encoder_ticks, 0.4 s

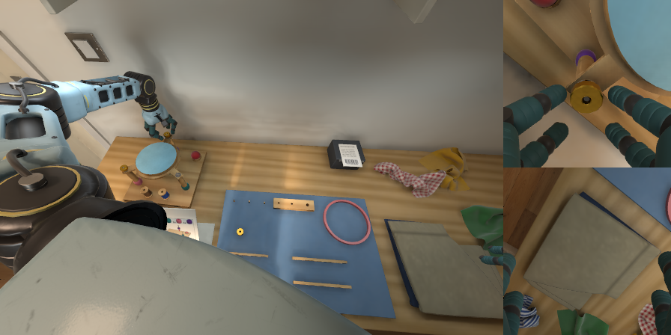R joints 86 94 -89 113 89 -87 -41, 378 -439 283, 0 0 -100, 50 87 0, 112, tips 19 -66 131, 19 66 131, -19 66 131, -19 -66 131. L joints 70 77 -96 65 93 -63 -32, 419 607 142, 2 7 -100, -94 34 0, 32, tips 18 24 131, 19 -24 131, -19 -24 131, -19 24 131. Torso joints 812. Base. Head 29 57. Camera 114 34 719, 47 26 -84, 48 -88 0
3024,3120,1035,3334,3062,1063,1577,112,19,-66,131,19,66,131,-19,66,131,-19,-66,131,2842,2929,957,2786,3110,1333,1684,32,18,24,131,19,-24,131,-19,-24,131,-19,24,131,812,0,0,2048,2374,2700

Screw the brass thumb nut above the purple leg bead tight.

3028,3120,1040,3334,3065,1055,1577,112,19,-66,131,19,66,131,-19,66,131,-19,-66,131,2921,2930,864,2787,3128,1309,2120,33,18,25,131,19,-24,131,-19,-24,131,-19,24,131,808,0,0,2048,2374,2699
